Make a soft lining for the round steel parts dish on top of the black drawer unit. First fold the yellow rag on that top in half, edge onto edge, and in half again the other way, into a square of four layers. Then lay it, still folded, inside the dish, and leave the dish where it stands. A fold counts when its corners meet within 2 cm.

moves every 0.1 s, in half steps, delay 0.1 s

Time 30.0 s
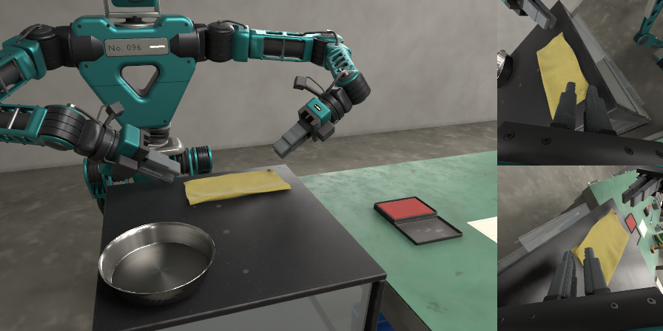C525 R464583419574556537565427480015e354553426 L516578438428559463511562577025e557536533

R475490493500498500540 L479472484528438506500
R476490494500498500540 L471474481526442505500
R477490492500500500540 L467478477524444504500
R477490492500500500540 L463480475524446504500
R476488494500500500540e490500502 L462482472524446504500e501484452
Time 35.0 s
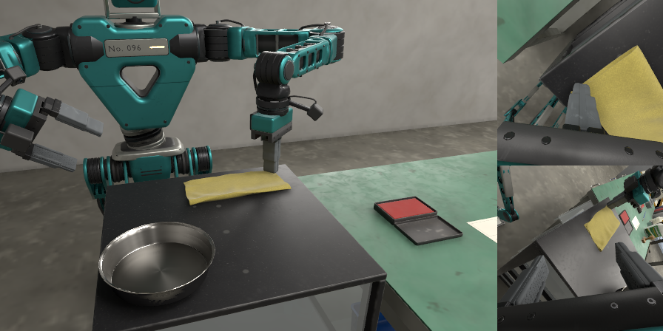C525 R430564405574556538565427480094e335544432 L514590436500600500449500414000e551531499

L499478497
L495464491
L492460488
L493474490
hold
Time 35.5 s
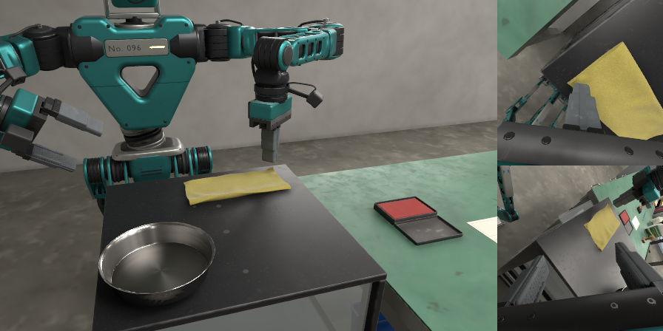C525 R430564405574556538565427480094e335544432 L512582434500600500449500414000e550528497

hold
L480496485497512497540
L456490470496524494500
L434488456496536489500
L422490448495544487500
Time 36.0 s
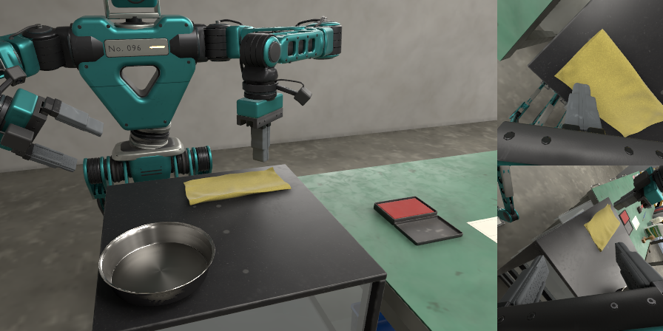C525 R430564405574556538565427480094e335544432 L504580428504600498435501424008e545527488

L418492444495546487500
L416494443494546489500e436484428
L415498445494548489500
L419502447494544489500
L432506455495530491500
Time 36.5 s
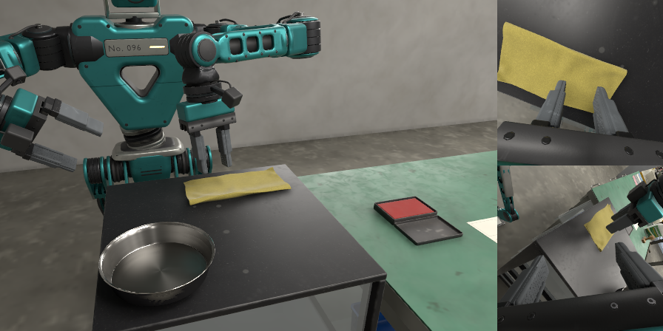C525 R430564405574556538565427480094e335544432 L481579413513599489409508458040e527524469

L449506467497514497500
L472504483
hold
L500500500
hold
L500502500
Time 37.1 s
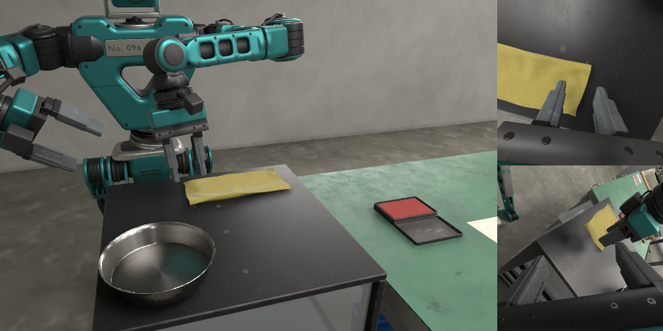C525 R430564405574556538565427480094e335544432 L474580408514598487407509464040e521524464

L501514498
L501528498
L501536498
L500538500
L500530500
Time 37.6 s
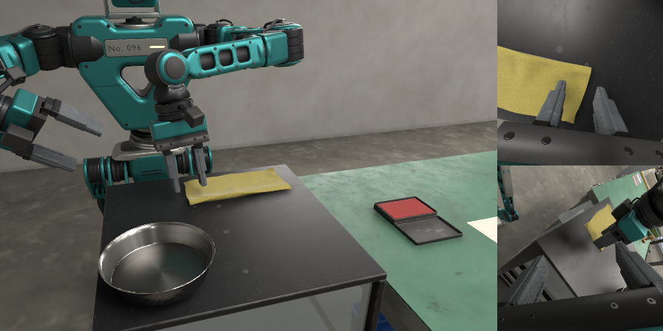C525 R430564405574556538565427480094e335544432 L474587408514598487407509464040e521528464

L500520500
hold
L501506503500500500489
L505506502
L511506505501500498478
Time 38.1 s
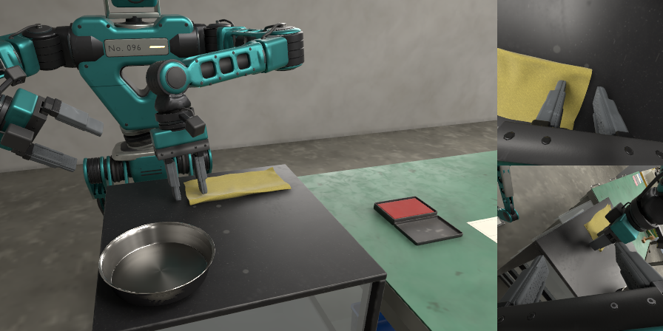C525 R430564405574556538565427480094e335544432 L474589408513598486407508464040e521529464

L515506506
L518504508501500498469
L519504506
L517504505
L509504504
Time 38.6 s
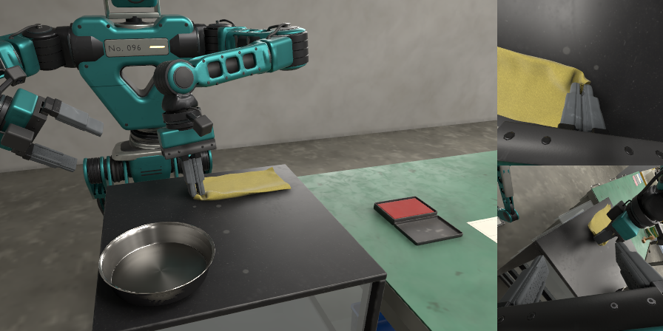C525 R430564405574556538565427480094e335544432 L477589409514598486407508464002e524529466

L505502502
L504488502499500506500
L504472502497500512500
L505466502492500518500
L507468503491500520500
